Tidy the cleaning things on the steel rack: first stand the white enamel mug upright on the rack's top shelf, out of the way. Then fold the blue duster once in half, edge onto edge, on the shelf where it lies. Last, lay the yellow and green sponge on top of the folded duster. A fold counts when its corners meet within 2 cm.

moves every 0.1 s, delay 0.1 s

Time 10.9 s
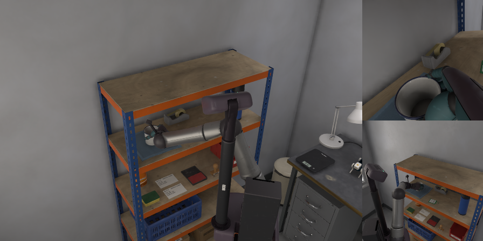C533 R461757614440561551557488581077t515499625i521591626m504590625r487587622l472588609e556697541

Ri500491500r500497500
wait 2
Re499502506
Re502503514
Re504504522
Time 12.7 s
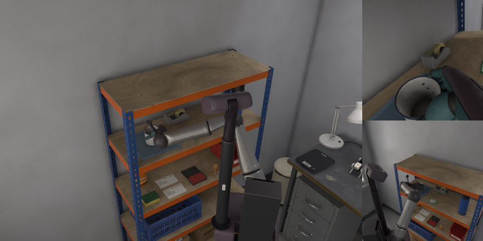C533 R461757614440562551557488581076t515499625i521590625m504590625r487587622l472588609e562708570

R507492493e506513518
R514489483501498501500
R526490469501496501500
R536493457501495500500
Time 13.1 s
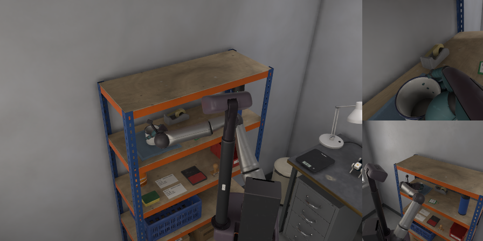C533 R463755613440561551557488581076t515499625i521590625m504590625r487587622l472588609e565712577

R543496450500494500500e537475483
R545498447500494500500e538476480
R546499446500494500500e539477478
R546498445500495499500e537478475
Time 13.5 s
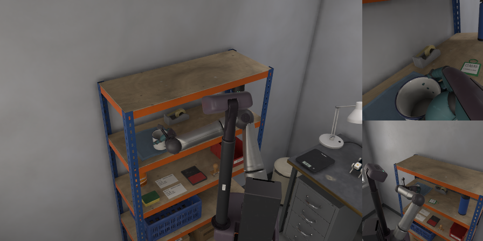C533 R475753598436560547552488585076t515499625i521590625m504590625r487587622l472588609e577704572

R547497445e535477468
R546493446
R546485451
R542472461500502500500e533496490
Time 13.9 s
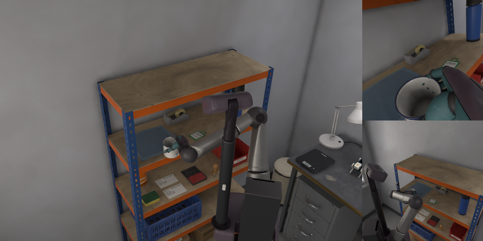C533 R490752580434561545548488587076t515499625i521590625m504590625r487587622l472588609e589697563

R535456477499504500500e529503503
R528443492499506500500
R522435503499507500500e525501497
R519432508500507500500e522499492
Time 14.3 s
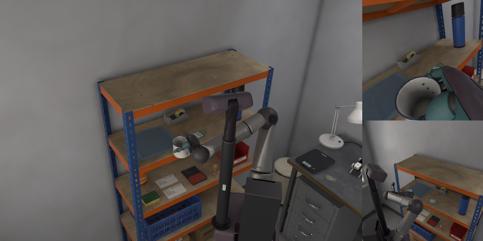C533 R503740571436561547551488585076t515499625i521590625m504590625r487587622l472588609e600696561

R517431510500507500500
R517431510500507500500e512496488
R517431511500507500500e511493481
R517431510500507500500e508492479
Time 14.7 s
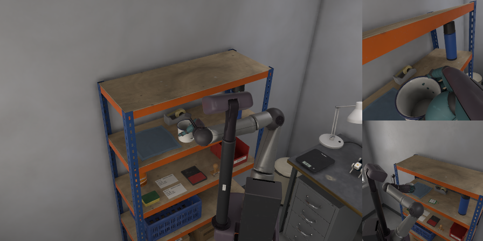C533 R508718575440561551557488581076t515499625i521590625m504590625r487587622l472588609e606696559

R517432510501507500500
R517432510501507501500
R517432511501507501500
R517432511501507501500
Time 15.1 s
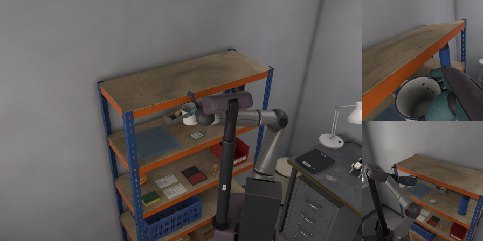C533 R514696579444562556563488576076t515499625i521590625m504590625r487587622l472588609e607693552

R516433513500507500500
R510440518500506500500
R499457526t502518501e479491475
R489473534501503501500e477492477
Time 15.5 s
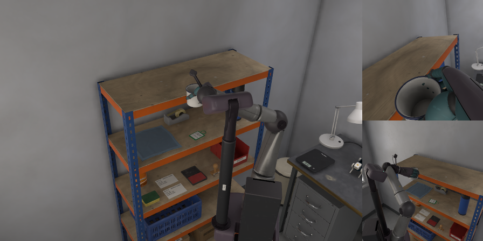C533 R518674584449562560569488572076t515499625i521590625m504590625r487587622l472588609e603690544

R482487539e476494480
R481493539e476496488
R480498537
R478501538
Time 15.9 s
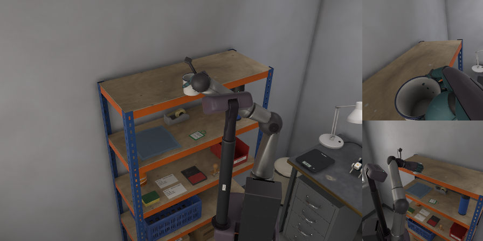C533 R513668596450562561571488570076t516499625i521590625m504590625r487587622l472588609e596688537

R474505543
R472508545
R473510541
R479509532
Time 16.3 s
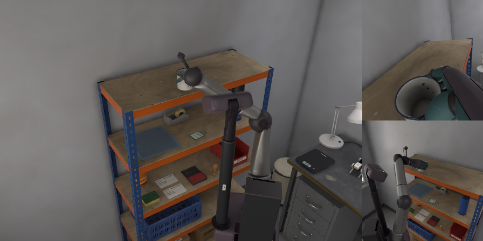C533 R505669610450561561571489570076t516499625i521590625m504590625r487587622l472588609e586690546

R486506520
R493503511
hold
hold
